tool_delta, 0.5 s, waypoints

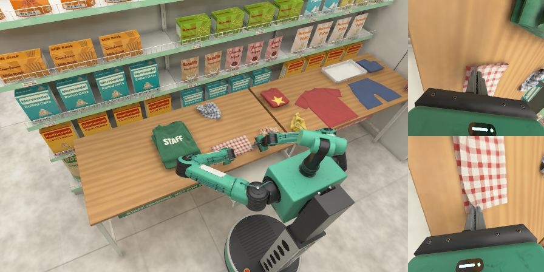R 433 1535 1167, -39 85 36, -39 -51 77, 2. L 187 1535 1056, -15 86 48, -37 -50 78, 2. Base. Camera 2359, 3 77 63, 100 -4 0

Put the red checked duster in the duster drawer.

R502491492500501500515 L499489491499500500512 B500500500
